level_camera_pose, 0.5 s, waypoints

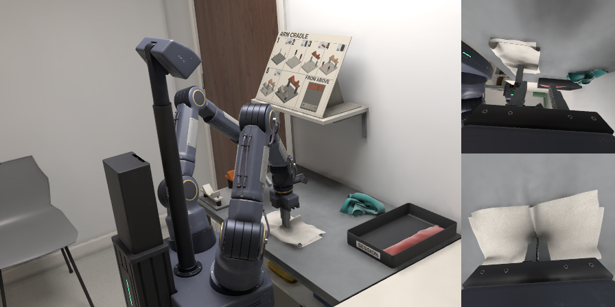R 103 889 1603, 0 100 0, 53 -1 -85, 2. L 84 796 1766, 42 59 -69, 85 0 52, 44. Base. Camera 913, -4 35 93, 99 11 0
R526722651500600500553499415002 L521699691542559431585500552044 B500500500

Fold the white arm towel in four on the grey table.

R526723651500600500553499415015
